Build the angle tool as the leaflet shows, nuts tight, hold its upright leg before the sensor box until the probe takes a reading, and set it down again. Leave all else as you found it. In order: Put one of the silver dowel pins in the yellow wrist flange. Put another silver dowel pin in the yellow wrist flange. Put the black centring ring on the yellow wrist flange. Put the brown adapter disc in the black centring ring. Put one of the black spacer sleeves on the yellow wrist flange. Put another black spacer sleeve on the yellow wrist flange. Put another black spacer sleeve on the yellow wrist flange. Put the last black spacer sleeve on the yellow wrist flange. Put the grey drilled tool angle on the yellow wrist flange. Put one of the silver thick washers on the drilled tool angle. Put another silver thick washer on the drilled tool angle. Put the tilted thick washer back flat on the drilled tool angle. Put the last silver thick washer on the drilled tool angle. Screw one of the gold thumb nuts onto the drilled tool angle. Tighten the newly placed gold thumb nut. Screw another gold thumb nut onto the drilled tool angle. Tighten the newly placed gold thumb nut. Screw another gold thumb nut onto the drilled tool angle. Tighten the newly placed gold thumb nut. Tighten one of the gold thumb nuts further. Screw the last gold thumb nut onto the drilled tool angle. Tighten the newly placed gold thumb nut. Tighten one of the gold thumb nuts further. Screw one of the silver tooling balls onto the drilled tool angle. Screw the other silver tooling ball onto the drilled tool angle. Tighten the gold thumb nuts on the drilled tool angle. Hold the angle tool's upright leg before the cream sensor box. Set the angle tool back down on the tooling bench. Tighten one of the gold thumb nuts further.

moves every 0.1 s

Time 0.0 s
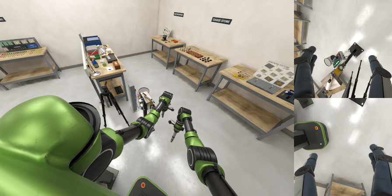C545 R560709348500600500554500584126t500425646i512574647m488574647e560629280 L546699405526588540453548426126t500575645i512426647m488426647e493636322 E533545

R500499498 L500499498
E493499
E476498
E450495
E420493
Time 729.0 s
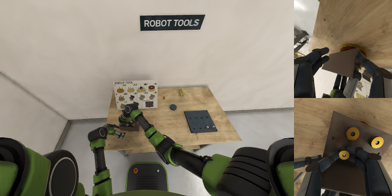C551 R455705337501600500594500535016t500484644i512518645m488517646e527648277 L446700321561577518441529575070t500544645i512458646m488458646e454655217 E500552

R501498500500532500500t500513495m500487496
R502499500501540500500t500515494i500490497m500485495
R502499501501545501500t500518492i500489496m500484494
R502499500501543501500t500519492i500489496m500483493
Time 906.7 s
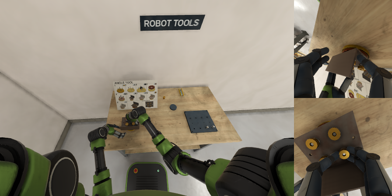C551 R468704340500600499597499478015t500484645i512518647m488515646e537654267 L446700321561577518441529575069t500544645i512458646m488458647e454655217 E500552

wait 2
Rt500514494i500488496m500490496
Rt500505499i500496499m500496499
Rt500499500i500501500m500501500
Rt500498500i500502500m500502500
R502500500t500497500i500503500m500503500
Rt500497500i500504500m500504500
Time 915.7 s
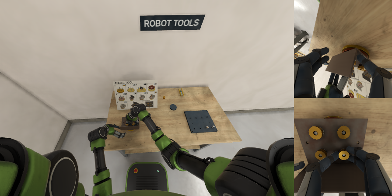C551 R468705340501600499599499511016t500483645i512517646m488516646e535652272 L446700321561577518441529575069t500544645i512458647m488458647e454655217 E500552

R500499500501538501500t500516493i500486495m500487495
R500498500501530501500
R500498500500519500500t500517493i500485495
Rm500486495
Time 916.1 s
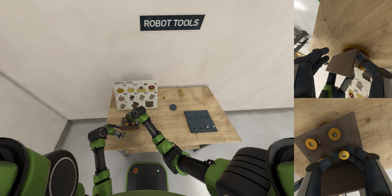C551 R468704340500600500598500480015t500484645i512517647m488516646e537654267 L446700321561577518441529575069t500544645i512458646m488458647e454655218 E500552

Ri500484494
Rt500518492
Rm500485494
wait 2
Rt500509496i500492497m500492497
Rt500500501i500499500m500499500
Rt500499500i500501500m500501500
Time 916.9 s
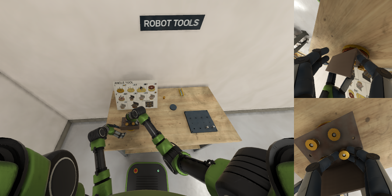C551 R468704340501600500597499477018t500483645i512518647m488517647e537654267 L446700321561577518441529575069t500544645i512458646m488458647e454655217 E500552

Rt500498500i500502500m500503500
Rt500497499i500503499m500503499
Rt500493500i500506500m500506500
R501500499i500505500m500506500
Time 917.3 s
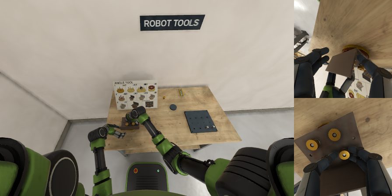C551 R468704340500600500597500477028t500478645i512522647m488522647e537654267 L446701321561577518441529575069t500544645i512458646m488458647e454655217 E500552

Rm500504500
hold
hold
R501500499500494500500
R500499499500485500500
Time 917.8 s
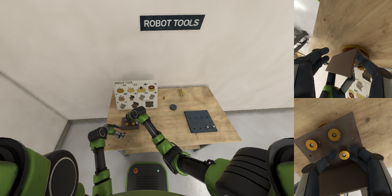C551 R468704340500600500597499477033t500475645i512525647m488525647e537654267 L446700321561577518441529575069t500544645i512458646m488458647e454655217 E500552

R500499498500470500500
R500499498500455500500
R501499497500448501500
R501499498500451501500
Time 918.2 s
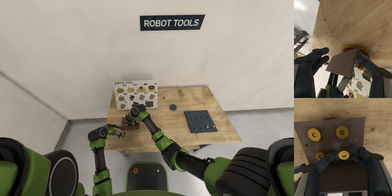C551 R468705339501600500598499518033t500475645i512525647m488525647e534652272 L446700321561577518441529575069t500544645i512458646m488458647e454655217 E500552

R501498498500464501500
R500498499500479501500
hold
hold
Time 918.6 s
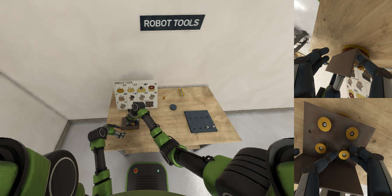C551 R468704339500600500588500548033t500475645i512525647m488525647e532650276 L446701321561577518441529575069t500544645i512458646m488458647e454655217 E500552

hold
R501500499
Rt500503500i500495500m500496500
Rt500504500i500494500m500495500
Rt500504500i500494500m500495500
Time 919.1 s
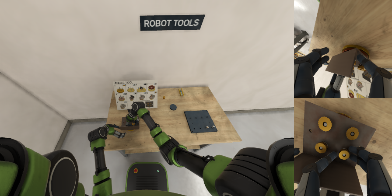C551 R468704339500600500588500548027t500477645i512521647m488522647e532650276 L446701321561577518441529575069t500544645i512458646m488458647e454655217 E500552

Rt500504500i500494499m500495500
Rt500504500i500494499m500495500
Rt500504500i500499499m500495500
Rt500504500m500498500
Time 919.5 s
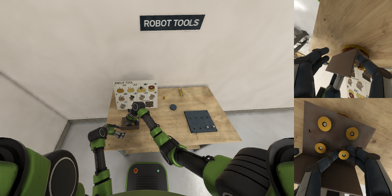C551 R468704339500600500588500548019t500482645i512519647m488517647e532650276 L446700321561578518441529575069t500544645i512458646m488458647e454655217 E500552

Rt500503499i500496499m500497499
Rt500509496i500490497m500492497
Rt500512495i500487496m500489496
R500499499500501500500m500489496
R500498499500506500500
R500498499500514500500
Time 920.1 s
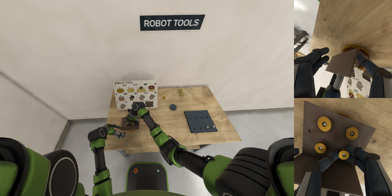C551 R468704339500600500588500547016t500483645i512517646m488516646e532650276 L446700321561577518441529575069t500544645i512458646m488458647e454655217 E500552

R500499500500525500500
R500499500500535500500
R501499500500541500500
R501499500500543500500
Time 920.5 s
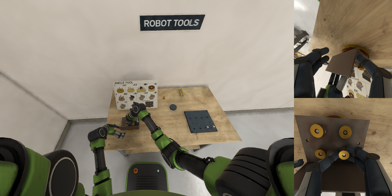C551 R468704339501600500597499522016t500483645i512517646m488516646e534652272 L446700321561577518441529575069t500544645i512458646m488458647e454655217 E500552

R501499500501538501500
R501499500501530501500t500513495i500488496m500489496
R501498499501519501500
hold
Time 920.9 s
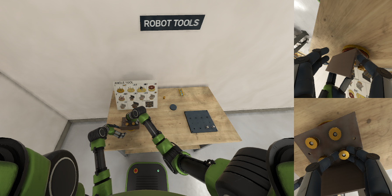C551 R468704340500600500598500480016t500483645i512517646m488516646e537654267 L446700321561577518441529575069t500544645i512458646m488458647e454655217 E500552

hold
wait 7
Rt500507497i500493498m500494498
Rt500501500i500499500m500499500
Rt500499500i500501500m500502500
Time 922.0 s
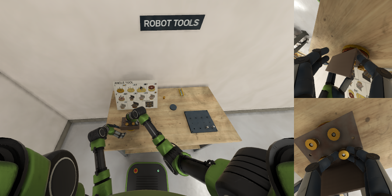C551 R468704340500600500597500477018t500482645i512517647m488517647e537654266 L446700321561577518441529575069t500544645i512458646m488458647e454655217 E500552

R501498499t500498500i500503500m500503500
Rt500497500i500504500m500504500
Rt500494500i500506500m500506500
hold
